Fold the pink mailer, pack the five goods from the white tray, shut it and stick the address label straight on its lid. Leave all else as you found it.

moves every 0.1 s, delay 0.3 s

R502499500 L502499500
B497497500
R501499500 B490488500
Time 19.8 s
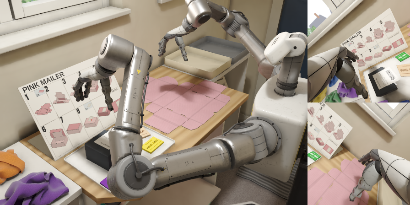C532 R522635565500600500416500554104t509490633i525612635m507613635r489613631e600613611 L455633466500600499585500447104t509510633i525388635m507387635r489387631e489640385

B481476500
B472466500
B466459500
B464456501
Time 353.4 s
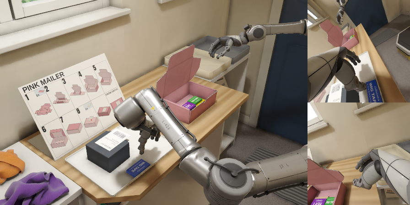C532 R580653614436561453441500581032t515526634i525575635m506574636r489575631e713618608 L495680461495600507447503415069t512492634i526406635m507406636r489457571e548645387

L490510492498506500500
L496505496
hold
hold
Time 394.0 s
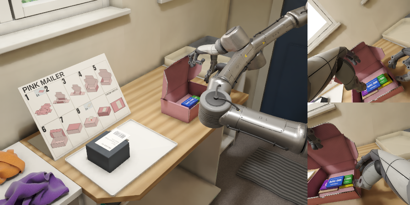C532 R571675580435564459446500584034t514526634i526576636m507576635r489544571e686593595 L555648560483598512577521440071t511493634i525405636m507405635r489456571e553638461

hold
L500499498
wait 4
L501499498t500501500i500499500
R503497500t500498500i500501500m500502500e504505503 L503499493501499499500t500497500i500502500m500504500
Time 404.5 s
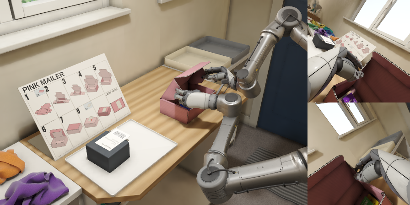C532 R563667577406524525521482596003t517542635i527563636m507559635r489545562e647603580 L531667537453524585588517544003t517459635i526437637m506443635r489455562e555695429

R502511496501499501500e488504491 L505511499500501501500e507512496
R501510497501499500500t501507498m499499500r500500501 L504511500501501501500
R500507498e491502492 L503509500e509513498
R500506499501499500500e491499491 L502507501e508513499
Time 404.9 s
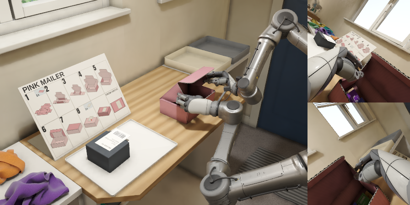C532 R565671576405520525521481596003t517542635i527563637m507559635r489545562e642604576 L533671535453521586588518544003t517459635i526437637m506443635r489455562e558700427

R500503499
Ri497490497
hold
hold
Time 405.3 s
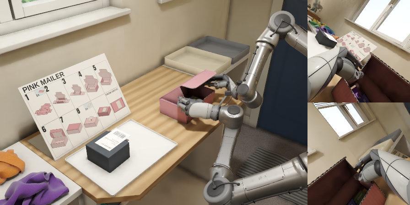C532 R565674575405519525521480596003t517542635i528564637m506559635r489546563e639604574 L534674535453520586588518544003t517459635i526436637m506443635r489455562e561705427

hold
R500499499t502508497i497489497r500500499 L499500499t501497499i499505498m500500499
R501499500500500500500t502509497m500499499 L498499498500500500500t500499500i500501500m500500501
R501499501r500501498 L500498497t500501500i500499500m500499500
Rm500498499 L502498496i500499500m500499500
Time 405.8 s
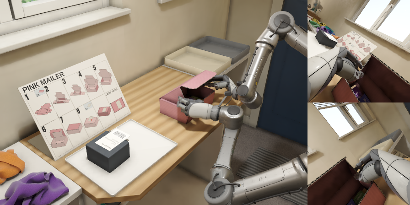C532 R565674575405519525521479596002t517543635i527564637m506559635r489546563e639604573 L533674535453520586588518544003t517460635i526437637m506443634r489455562e561705427

L505497493t500501500i500499500m500499500
L510496489t500502500i500499500m500498500
L516494484499500500500t499505500i499495500m500494500
L521492480498501501500t499507500i499493499m500489500r500501504e499500490
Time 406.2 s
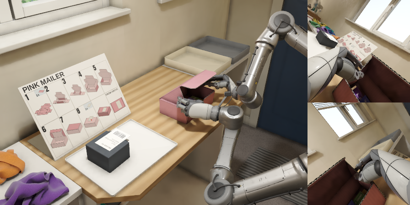C532 R565674576405518526522480595001t517543634i526562637m506558635r489546561e639604574 L534674533453520586588518544006t517461635i526434637m506441635r489455562e561705425

Ri498489496 L525488479494503501500t499509500i499492498m500487500r500501506
L527483479490505501500t498510499i500493498m500489500r501501506
Ri498490496 L528479481486507502500t498510499i500493499m500491500r501501505e488482495
L527478485485508503500t498511499i500492500m500491500
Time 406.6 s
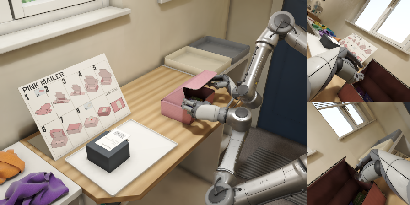C532 R565674576405519526522480595000t517544634i526562637m506558635r489546561e639604574 L542671525454523586589520542023t515468635i525428636m507430635r489456566e561705421

Rt501507498i498491497m500498499 L522478492484508502500t498511500i500491500m500490500r500500502
L516478499484508502500t498511500i500490500m500490500e484470511
L511478507484508502500t498510500i500490500m500490500
Ri498490496 L507479512484508502500t499508500i500491500m500491500
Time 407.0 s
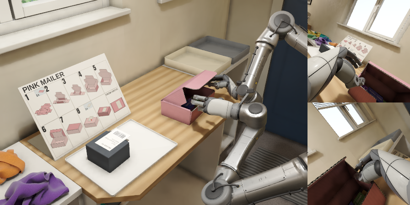C532 R565674576405519526522480595000t517543634i526561636m506558635r489546561e639604574 L554662519464543583592531524051t513483634i525416635m507416635r489456571e556697422

L505480515484508502500
L504479516484508502500e489464515
L504479516484508502500
L505479515485508502500
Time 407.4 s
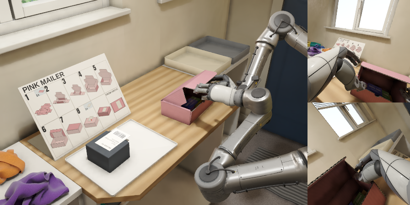C532 R565674576405519526522480595000t517543634i526561636m506557634r489546561e639604574 L557655523471558576593537507070t512492634i525406635m507406635r489456571e550683429

L505479515485508502500
L505479516485508502500
L504480517485508502500e497464515
L504482517485509503500e497458509
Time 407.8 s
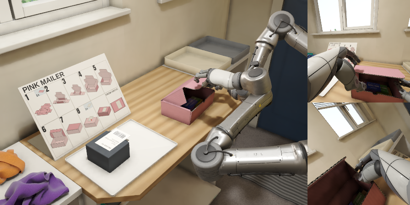C532 R565674576405519526522480595000t517543634i526561636m506557634r489546561e639604574 L559647530478574563591538487071t511493634i525405635m507405635r489456571e547668437

L501487520485509502500e498457507
L498492524485508502500
R501499500 L494497528485508502500
L492501530485508502500
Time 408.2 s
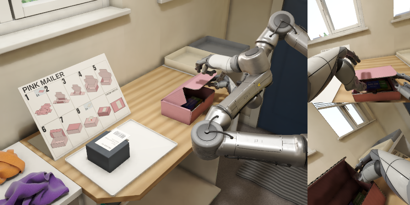C532 R565674576405519526522480595000t517543635i526561636m506557634r489546561e639604574 L560641537482587547587536467071t511493634i525405635m507405635r489456571e546650442

L492504531486508502500
L492504532486508503500
L492506529488506503500
Rt500508498 L492509524491505502500
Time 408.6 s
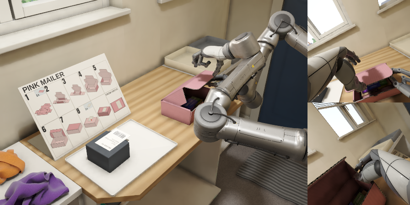C532 R565674576405519526522480595000t517543635i526561636m506557634r489546561e639604574 L557642549485595527582528449071t511493634i525405635m507405635r489456571e549641451

Rt500508498 L493509517495503501500e505497511
Rt500508498 L495508511498502501500
Rt500508497 L498509505
Rt500508497 L500511501500500500500
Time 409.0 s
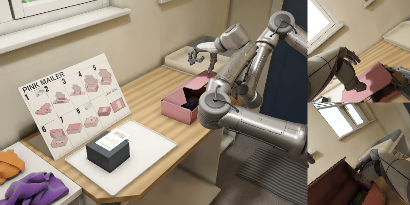C532 R565674576405519526522480595000t517543635i526561636m506557634r489546561e639604574 L553645559484598513577520439071t511493634i525405635m507405635r489456571e552636459

Rt500508497 L501509500
Rt500508498 L501508499
Rt500508498 L501507499
Rt500508498 L501507499
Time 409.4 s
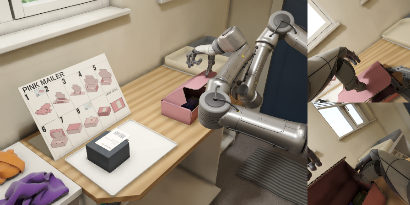C532 R565674576405519526522480595000t517543634i526561636m506557634r489546561e639604574 L553650561484598512576520438071t511493634i525405635m507405635r489456571e552638460

Rt500508497 L501506499
Rt500508497 L501506499
Rt500508497 L501505499
Rt500508497 L501503499
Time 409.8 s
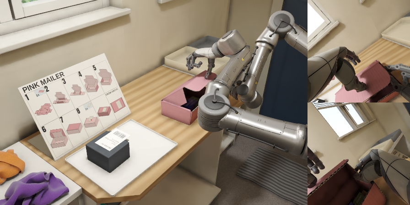C532 R565674576405519526522480595000t517543635i526561636m506557634r489546561e639604574 L553653560484598513576520438071t512493634i525405635m507405635r489456571e552641460

Rt500508498 L501501499
Rt500508498
Rt500508498
Rt500509497
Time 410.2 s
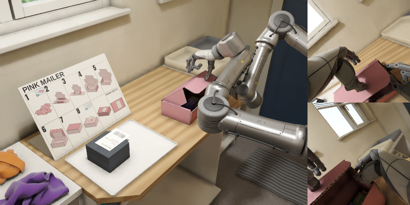C532 R565674576405519526522480595000t517543634i526560636m506557634r489546561e639604574 L553654560484598513576520438071t512492634i525405635m507405635r489456571e552642459

Rt500506498i499493498m501500500 Lt500501500
R501499499t500502499i500498499m501500500
R502499499500500500500t500499500i500501500m499500500
R503498500m499501500
R503498500t500499500
R504498500i500501500m500502500
R504498499t500498500i500503500m500504500
R505497498500498499500t499494499i500506499m500507500r500499503
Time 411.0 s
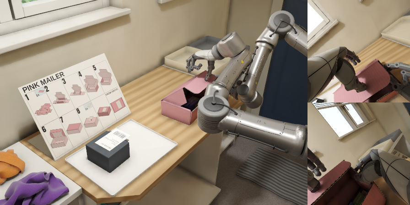C532 R566674576405519526522480595003t517540635i526562636m506557634r489546561e639603574 L553654560484598512576520439072t511493634i525405635m507405635r489456571e552642459

R506496497499496497500t499490499i500508500m500510501r500498506
R508495497499494496500t498488499i500510500m501512501r500497507
R510494496499492494500i500509500m501510501r500499506 Lt500499500
R510493496499490493500t499496500i500505500r500499504
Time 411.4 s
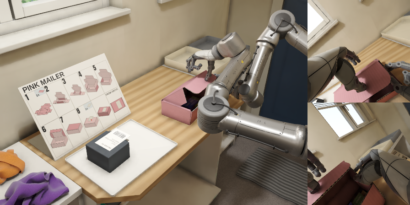C532 R568673576405520524519480596013t516535634i526566635m506563634r489546563e641601575 L553654560484598512576520439072t511493634i525405635m507405635r489456571e552642459

R510494497499488492500m500503500
R507496501498488492500r500500501
R504498505498488492500r500500501
R503499506498488492500
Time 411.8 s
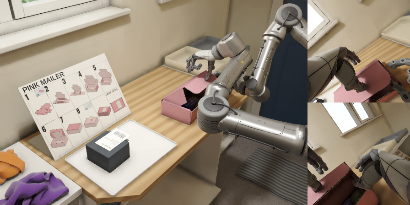C532 R571671574405529511505480598034t514525634i526576635m507575635r489543570e651594578 L553654560484598513576520438072t511493634i525405635m507405635r489456571e552642459

R503499507499488491500e533493513
R502500507499488491500e536499517
R501500507498488492500e535503518
R499500506498488492500e531505517 Lt500499500
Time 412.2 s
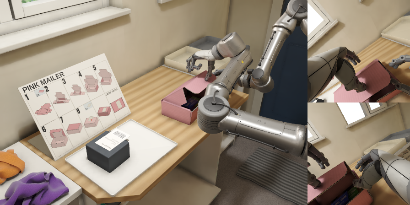C532 R573671575409540493485483597035t514525634i526576636m507576635r489543571e664589583 L553654560484598512576520438072t511493634i525405635m507405635r489456571e552642459

R497501505499488492500e526506514
R496502505499488492500e520506511
R495502504499488491500e515504508
R495501503498488491500e510502504
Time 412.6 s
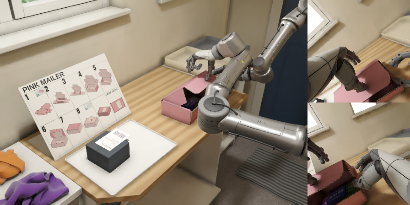C532 R572673578418552475464489593035t514525634i526576636m507576635r489543571e677590590 L553654560484598512576520438072t511493634i525405635m507405635r489456571e552642459

R494502503498488492500e504500501
R494503503499490493500 Lt500499500
R495503503499492495500e494498497
R497504501499495497500
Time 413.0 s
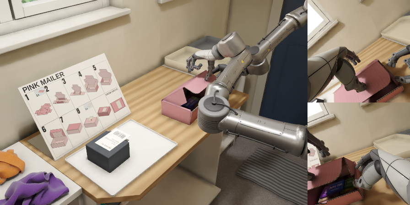C532 R571674579429560462450495586035t514525634i526576636m507576635r489543571e683591592 L553654560484598512576520438071t511493634i525405635m507405635r489456571e552642459

R498505501500498498500e495506503
hold
hold
Rt500501500
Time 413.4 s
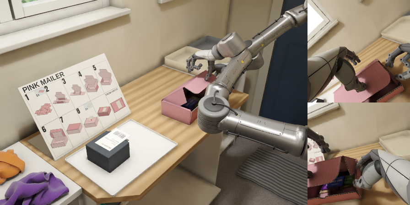C532 R569677580438564454441500580035t514525634i526576636m507576635r489543571e681591592 L553654560484598512576520438071t512493634i525405635m507405635r489456571e552642459

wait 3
R500500499
R500502499
R500503500 Lt500501500
R500504500
hold
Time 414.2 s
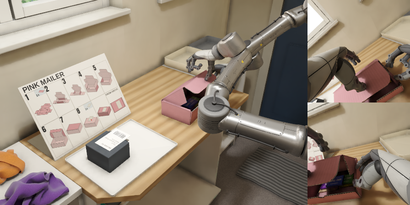C532 R569677580438564454441500581034t514526634i526576636m507576635r489543571e681591592 L553654560484598512576520438071t512492634i525405635m507405635r489456571e552642459

hold
L500500500
R500504500
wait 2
R500505500
hold
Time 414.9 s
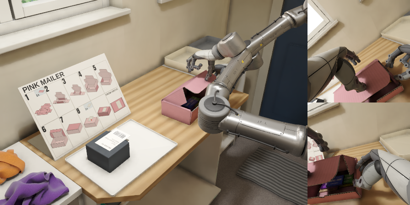C532 R569677580438564454441501580034t515526634i526576636m507576635r489543571e681592592 L553654560484598513576520438072t511493634i525405635m507405635r489456571e552642460

Rt500500501
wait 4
R499504500 L499502499500499500500
L499503498500498500500
L499504498500497500500
R500504499 L499505498500496500500
L499507498500496501500
R500504499501500500500t500499499 L499507498500497501500t500499500
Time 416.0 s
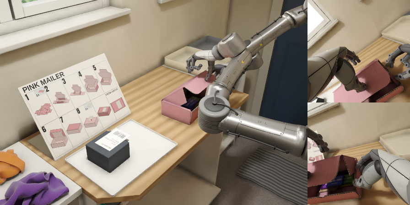C532 R569677580438564454441501580034t514526635i526576636m507576635r489543571e681592592 L553655560484598512577520440072t511493634i525405635m507405635r489456571e552643460

L498507499501498500500
R499504500 L498507500
L498507500
L499508499
